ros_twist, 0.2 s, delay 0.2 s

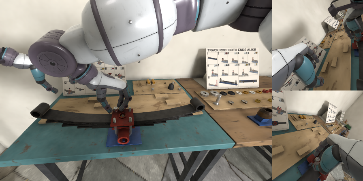R 599 56 123, 0 0 -100, 44 -90 0, 22, tips 22 37 153, 33 80 154, 9 79 154. L 719 299 169, 17 -20 -97, -63 73 -26, 57, tips 21 -19 153, 30 -97 155, 6 -96 155. Base. Head -4 31. Camera 270 -5 395, 85 -6 -52, -7 -100 0

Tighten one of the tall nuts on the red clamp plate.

right_twist: {linear: {x: 0.004, y: 0.001, z: 0.001}, angular: {x: 0.01, y: 0.01, z: 2.02}}
right_gripper: {position: 0.022}
right_thumb: {thumb_x: 0.000, thumb_y: 0.000, thumb_z: 0.000}
right_index: {index_x: 0.000, index_y: 0.000, index_z: 0.000}
right_middle: {middle_x: 0.000, middle_y: 0.000, middle_z: 0.000}
left_twist: {linear: {x: 0.000, y: 0.000, z: 0.000}, angular: {x: 0.00, y: 0.00, z: 0.00}}
left_gripper: {position: 0.057}
left_thumb: {thumb_x: 0.000, thumb_y: 0.000, thumb_z: 0.000}
left_index: {index_x: 0.000, index_y: 0.000, index_z: 0.000}
left_middle: {middle_x: 0.000, middle_y: 0.000, middle_z: 0.000}
cmd_vel: {linear: {x: 0.000, y: 0.000}, angular: {z: 0.00}}
head: {pan: 0.00, tilt: 0.00}
